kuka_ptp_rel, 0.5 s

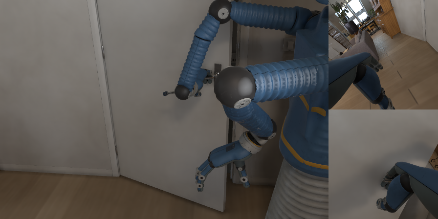R joints 108 -11 3 86 120 92 -21, 583 -457 944, -24 -66 -71, -18 -69 70, 54, tips 27 36 198, 37 115 200, 7 115 199, -22 115 194. L joints 100 31 30 139 14 74 -44, 448 203 798, 0 0 -100, -100 0 0, 154, tips 26 17 196, 37 -167 198, 7 -168 200, -22 -169 194. Torso joints 329. Camera 477 1333 1701, 16 -88 -45, -99 -15 -5

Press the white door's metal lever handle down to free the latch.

R: PTP_REL {A1 7.95, A2 -0.24, A3 1.18, A4 4.95, A5 -0.02, A6 0.92, A7 -0.24}
R: GRIP(53.8)
R: SET_index({index_x -0.8, index_y -1.7, index_z -0.7})
R: SET_middle({middle_x -0.6, middle_y -2.0, middle_z -0.2})
L: PTP_REL {A1 -0.02, A2 0.00, A3 -0.01, A4 0.06, A5 -0.05, A6 0.08, A7 0.03}
